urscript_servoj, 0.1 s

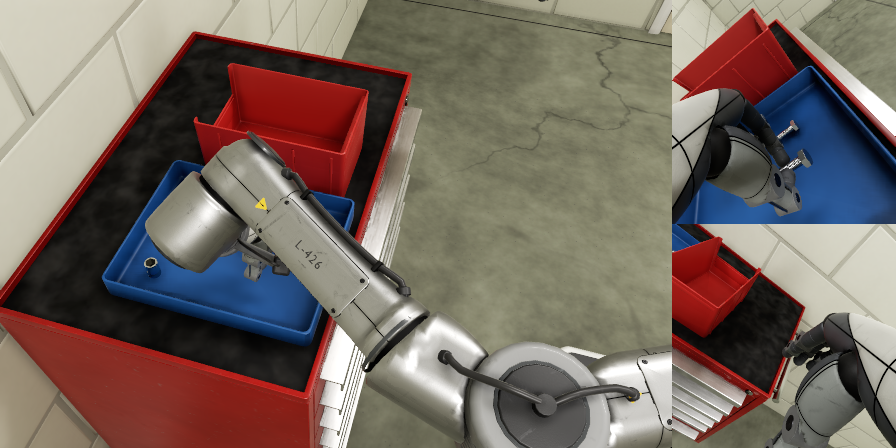R joints 66 83 -37 143 77 -91 75, 518 -264 249, 0 0 -100, 100 0 0, 104, tips 9 -10 133, 25 112 135, 7 113 135, -11 113 131. L joints 75 45 -59 65 113 -75 -59, 752 189 61, 0 0 -100, -2 100 0, 0, tips 18 -41 122, 19 -61 124, 7 -48 68, -11 -46 60. Torso joints 757. Camera 548 603 724, 15 -60 -79, -96 -27 2
servoj([1.1536, 1.4414, -0.6468, 2.4933, 1.3461, -1.5834, 1.3145]) # right
rq_move(0) # right
set_thumb([0.009, -0.010, 0.133]) # right
set_index([0.025, 0.112, 0.135]) # right
set_middle([0.007, 0.113, 0.135]) # right
set_ring([-0.011, 0.113, 0.131]) # right
servoj([1.3047, 0.7845, -1.0280, 1.1324, 1.9642, -1.3119, -1.0221]) # left
rq_move(255) # left
set_thumb([0.018, -0.041, 0.122]) # left
set_index([0.019, -0.061, 0.124]) # left
set_middle([0.007, -0.048, 0.068]) # left
set_ring([-0.011, -0.046, 0.060]) # left
set_torso([0.757])

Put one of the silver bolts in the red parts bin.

servoj([1.1513, 1.4416, -0.6475, 2.4947, 1.3436, -1.5822, 1.3154]) # right
servoj([1.3495, 0.8091, -1.0319, 1.1537, 1.9860, -1.3145, -0.9590]) # left
set_thumb([0.018, -0.046, 0.120]) # left
set_index([0.020, -0.055, 0.121]) # left
set_ring([-0.011, -0.045, 0.061]) # left
set_torso([0.758])
